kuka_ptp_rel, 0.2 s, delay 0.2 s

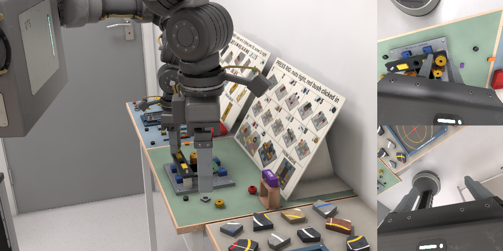R joints -38 141 31 110 -58 29 148, 487 -385 341, 0 0 -100, 0 -100 0, 110. L joints 83 38 -111 122 -71 -18 161, 396 252 76, 1 0 -100, 18 98 0, 34. Torso joints 824. Base. Camera 495 -1078 699, -4 92 -39, 100 2 -5

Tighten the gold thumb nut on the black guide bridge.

L: PTP_REL {A1 -0.02, A2 0.06, A3 -0.02, A4 0.13, A5 0.00, A6 -0.12, A7 0.01}
L: GRIP(0.0)
